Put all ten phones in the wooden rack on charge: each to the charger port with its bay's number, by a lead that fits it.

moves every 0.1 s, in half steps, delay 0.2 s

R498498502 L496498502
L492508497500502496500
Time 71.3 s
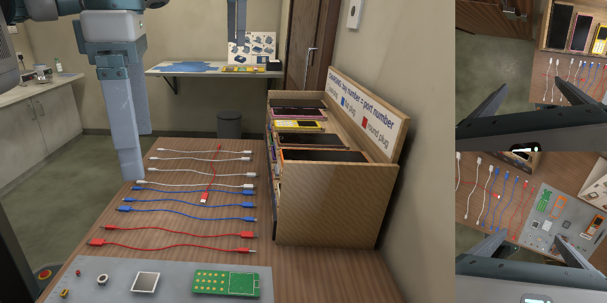C527 R469547336500600500518500402128e425448269 L507525484500600500518500402128e435484522

L487524489501506488500e484504525
L478548478501512480500
L466572469500518470500e457536563
L461586463501522464500
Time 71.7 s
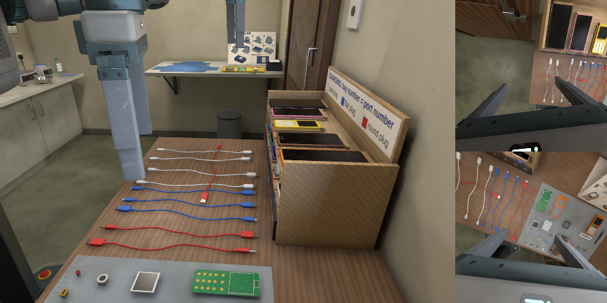C527 R469547336500600500518500402128e426448269 L506527483503600501516500401128e434485524

L457592457501524462500
L453596452501524460500
L453596452499524460500e450586550
L455584457499522464500
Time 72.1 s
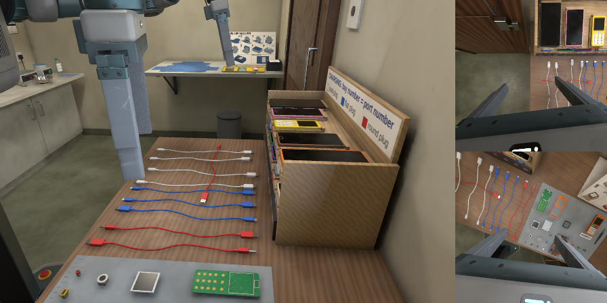C527 R469546336500600500518500402128e426447269 L501540478521598501505500400128e427491534

L463564465498518472500
L474538476500512480500
L485520485
R498498500
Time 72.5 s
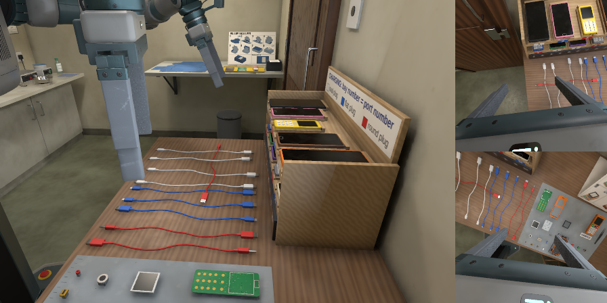C527 R469547336500600500518500402128e425448269 L495553471539592498494500400128e420503541

L496502498
hold
hold
hold
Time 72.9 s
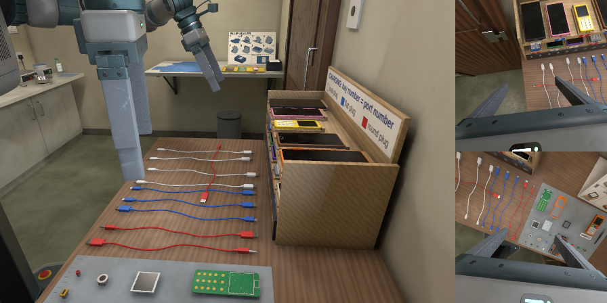C527 R469547336500600500518500402128e425448269 L494555470542591497492500400128e418506542

hold
L496498502
L496496504
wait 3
L498502500500500500462
L503514492
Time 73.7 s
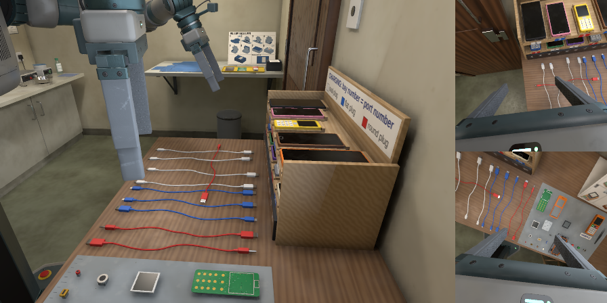C527 R469547336500600500518500402128e425448269 L493554470542591497492500400128e418506543

L509530483
L518552469
L525568462
L531578456
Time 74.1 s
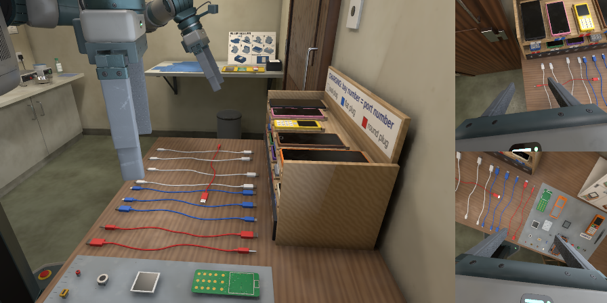C527 R469546336500600500518500402128e425448269 L494556469542591497492500400090e418507542

L533582456
L533584456
L533584456
L527570464
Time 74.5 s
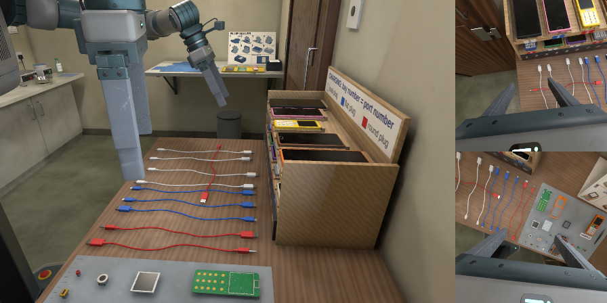C527 R469547336500600500518500402128e425448269 L499567463542591497492500400090e423513536

L520554471
L511532483
hold
L500504498
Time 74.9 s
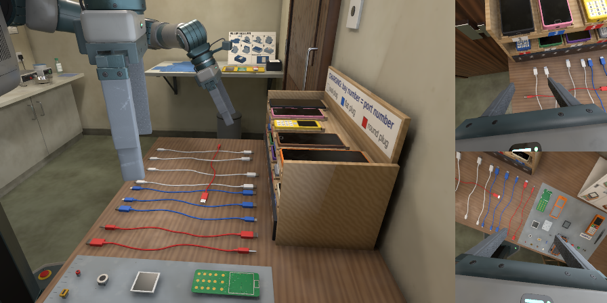C527 R469547336500600500518500402128e425448269 L504579457542591497492500400090e427520529

hold
hold
hold
hold
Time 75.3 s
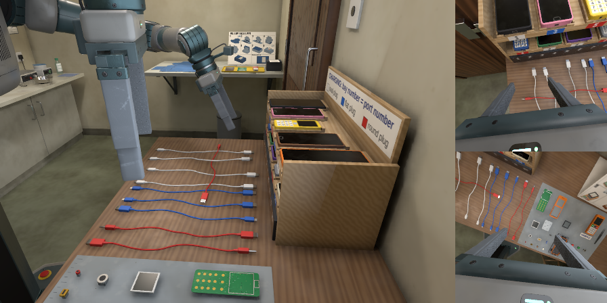C527 R469547336500600500518500402128e425448269 L504582456542591497492500400090e427522528

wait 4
L510522497500500500460
L523546492500500500460
L533568488500500500460e513530465
L539574487500500500472
L541574487
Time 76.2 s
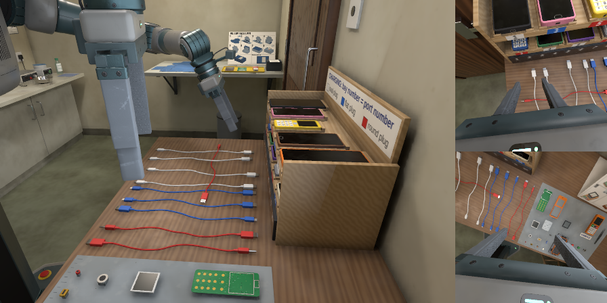C527 R469546336500600500518500402128e425448269 L506585455542591497492500400048e427523527

L535574487
L525554492
hold
hold
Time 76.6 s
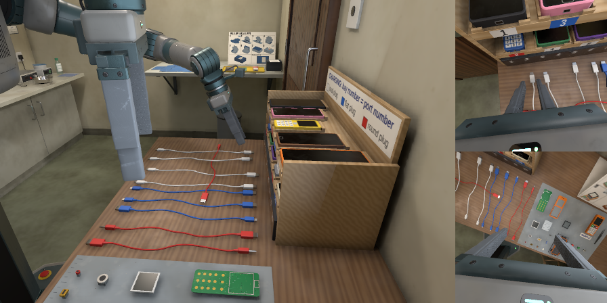C527 R469547336500600500518500402128e426448269 L513597453541591497492500400030e429528521

hold
hold
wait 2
L500502502
L502506502
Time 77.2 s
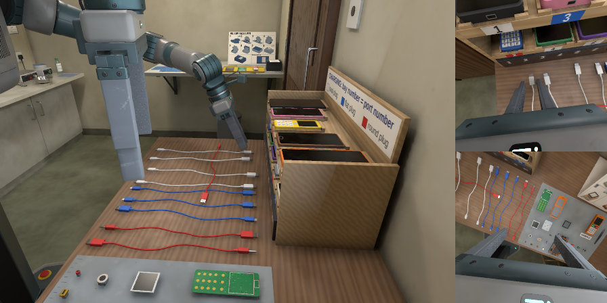C527 R469547336500600500518500402128e426448269 L514600452542591497492500400030e430531519

L504510500
L504510498
L504510498
L504512498
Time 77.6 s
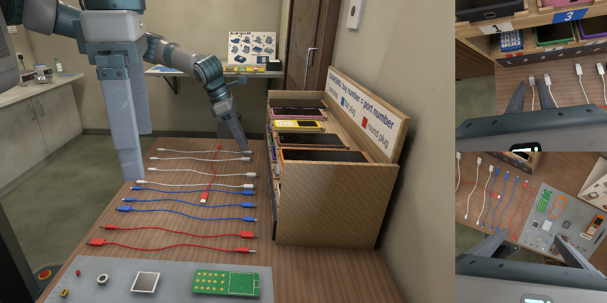C527 R469547336500600500518500402128e426448269 L515601452542591497492500400030e430531519

L504512500
L504512500
L502510500
hold
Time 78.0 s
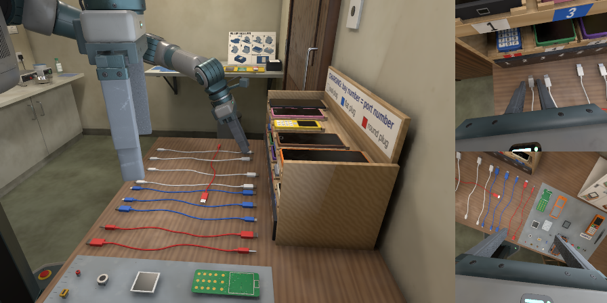C527 R469547336500600500518500402128e426448269 L516603452542591497492500400030e430532517

L498504500
hold
hold
L498500502
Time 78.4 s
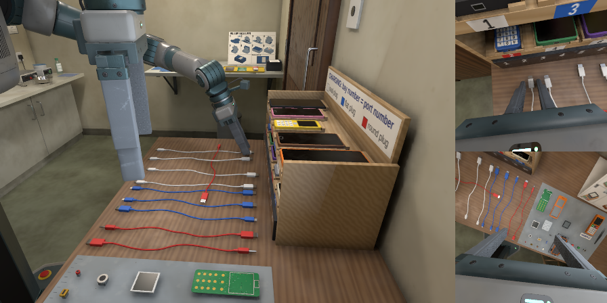C527 R469547336500600500518500402128e426448269 L516604452542591497492500400030e430533517

hold
L498500502
L498500502
L498500502
L498500502
L500500502
L500502502
hold
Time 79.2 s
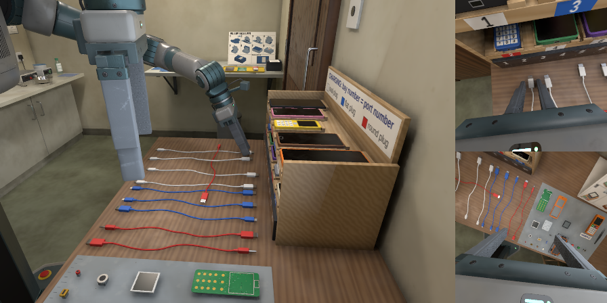C527 R469547336500600500518500402128e426448269 L516605452542591497492500400030e430533517

hold
L498502500
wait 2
L498498502
hold
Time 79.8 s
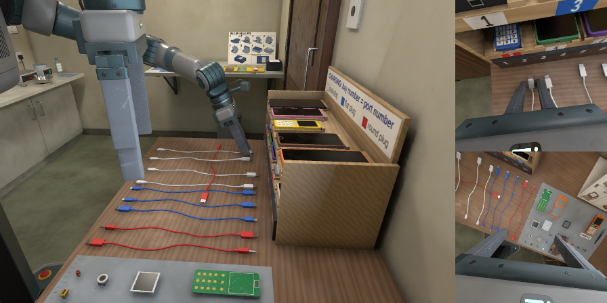C527 R469547336500600500518500402128e426448269 L516605452542591497492500400030e430534516

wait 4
L498498500500500500470
hold
hold
hold
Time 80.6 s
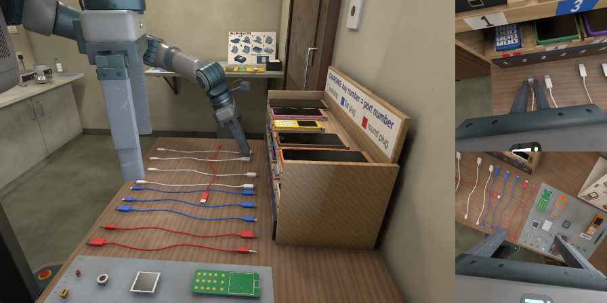C527 R469547336500600500518500402128e426448269 L516605452542591497492500400015e430534516

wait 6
L500490506
L501482510
L507474519
L508472525
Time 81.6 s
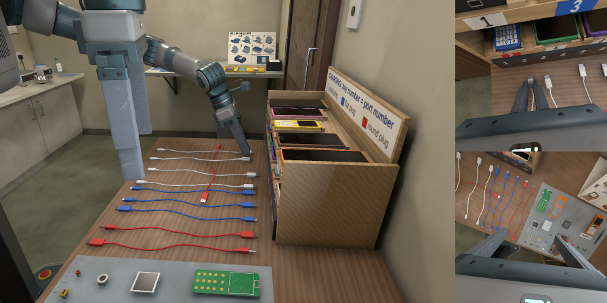C527 R469547336500600500518500402128e426448269 L516605452542591497492500400015e430533516

L512476533
L513482541
L515488545
L517494545
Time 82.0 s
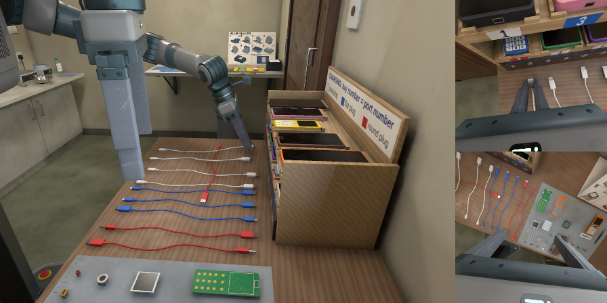C527 R469547336500600500518500402128e426448269 L518601456542591497492500400015e430531518

L521496540
L526496532
L525496520
L521498512500500498500
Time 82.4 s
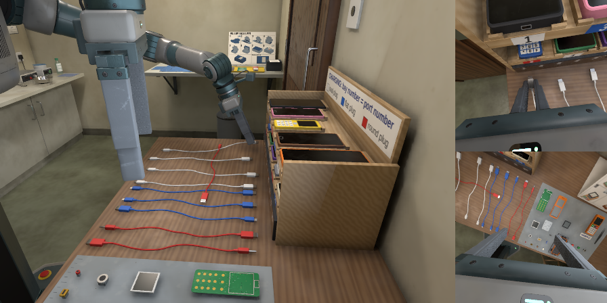C527 R469547336500600500518500402128e426448269 L521601462542591497492500400015e429530521

hold
L506498502
hold
hold
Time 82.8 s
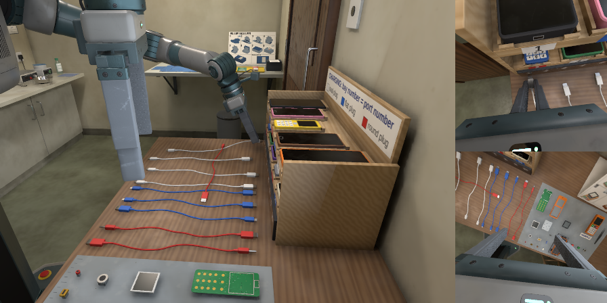C527 R469547336500600500518500402128e426448269 L525601464542591497492500400015e430530520

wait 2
L498500502
L498500504
L500502506
hold
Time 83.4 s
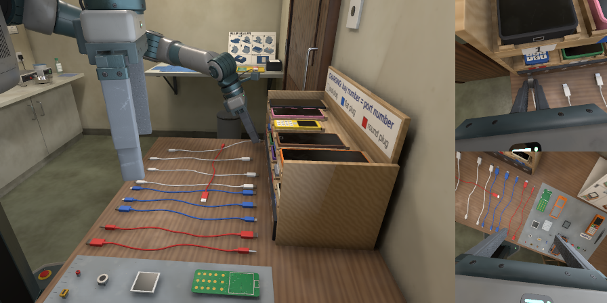C527 R469547336500600500518500402128e426448269 L525601464542591497492500400015e430530520

hold
L502498502
hold
L502498500
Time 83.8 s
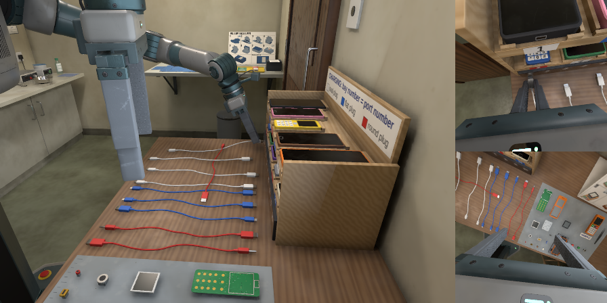C527 R469547336500600500518500402128e426448269 L525601464542591497492500400015e430530520

L502498500
L502498502
L502498502
L502498502
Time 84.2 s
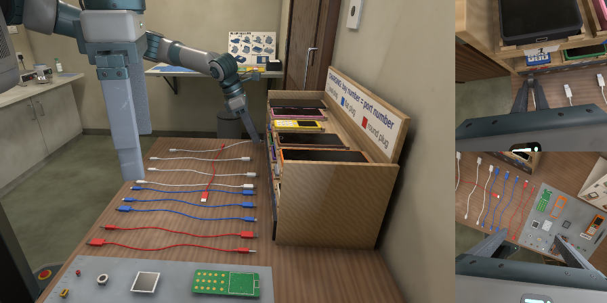C527 R469547336500600500518500402128e426448269 L526601464542591497492500400015e430530519

hold
L504500502
hold
L506500502
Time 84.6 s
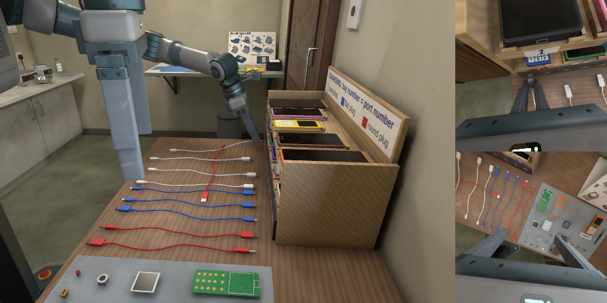C527 R469547336500600500518500402128e426448269 L526601465542591497492500400015e430530519

L506500502
L508500503
L508500503
hold
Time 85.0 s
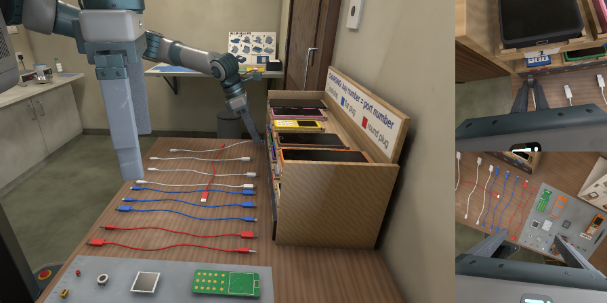C527 R469546336500600500518500402128e426448269 L526601464542591497492500400015e430530518

L508500503
hold
L508500503
L508500503
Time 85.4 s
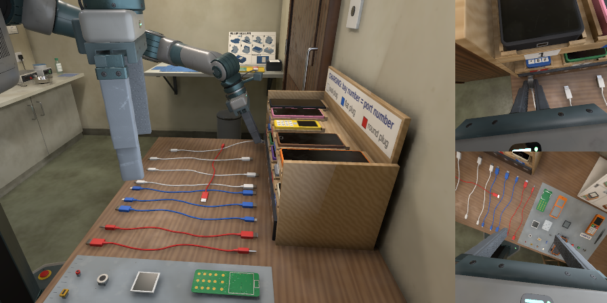C527 R469546336500600500518500402128e426448269 L527601464541591497492500400015e431530518

L510500503
L510498503
L508498503
L508500503
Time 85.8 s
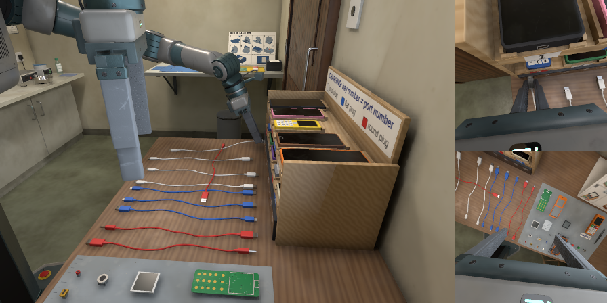C527 R469546336500600500518500402128e426448269 L527601464542591497492500400015e431530517

L508500503
L508500503
L510500503
hold
